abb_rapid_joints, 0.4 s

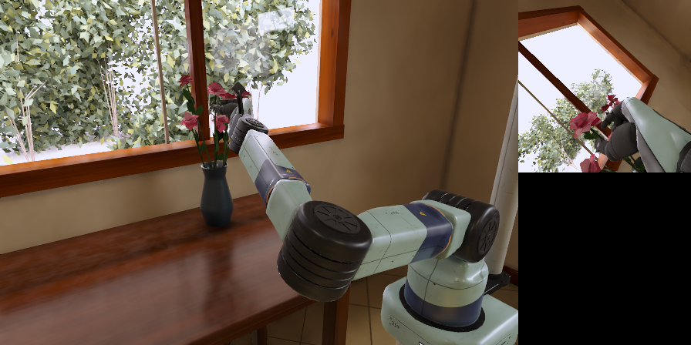R joints -4 78 -105 106 6 4 150, 262 -562 427, 32 -95 5, -93 -30 20, 10, tips 15 29 125, 16 64 126, 6 44 74, -10 40 66, -22 39 59. Camera 659 325 550, -48 -82 -32, -86 51 -2
MoveAbsJ [-4.4,77.9,-104.8,105.5,5.5,4.1,150.1], vmax, fine, tool0;
g_MoveTo 10.1;
Set_thumb [14.8,28.8,124.6];
Set_index [15.6,63.8,125.6];
Set_middle [6.2,44.0,74.4];
Set_ring [-10.1,40.4,65.6];
Set_little [-21.6,38.9,59.4];

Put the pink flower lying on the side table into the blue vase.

MoveAbsJ [-2.6,77.5,-104.5,103.0,5.8,4.8,149.8], vmax, fine, tool0;
g_MoveTo 10.2;
Set_thumb [14.9,28.8,124.6];
Set_index [15.5,64.2,125.7];
Set_middle [6.1,43.9,74.4];
Set_ring [-10.1,40.6,65.3];
Set_little [-21.3,38.9,59.5];
